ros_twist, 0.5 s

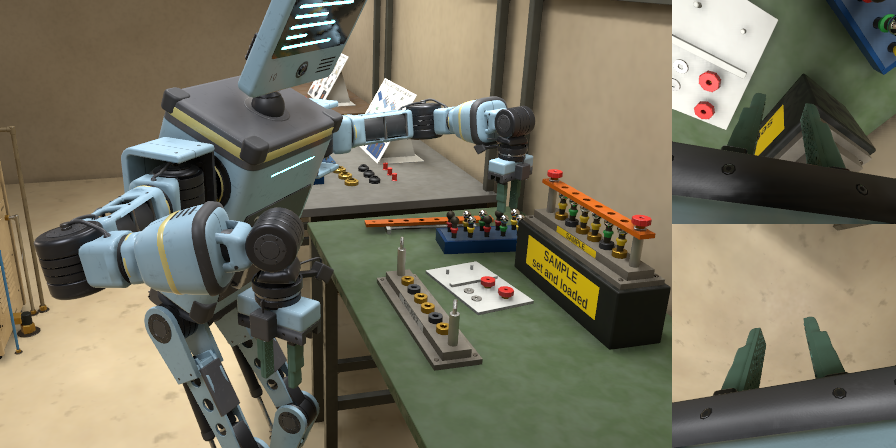R 436 -487 181, 0 1 -100, 100 -6 0, 38. L 515 406 176, 0 2 -100, 39 92 2, 35. Base. Camera 913 -1187 731, -45 82 -36, 88 48 0

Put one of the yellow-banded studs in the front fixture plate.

right_twist: {linear: {x: 0.000, y: 0.000, z: 0.000}, angular: {x: 0.00, y: 0.00, z: 0.00}}
right_gripper: {position: 0.038}
left_twist: {linear: {x: 0.000, y: 0.231, z: -0.050}, angular: {x: -0.02, y: 0.00, z: 0.24}}
left_gripper: {position: 0.035}
cmd_vel: {linear: {x: 0.000, y: 0.000}, angular: {z: 0.000}}
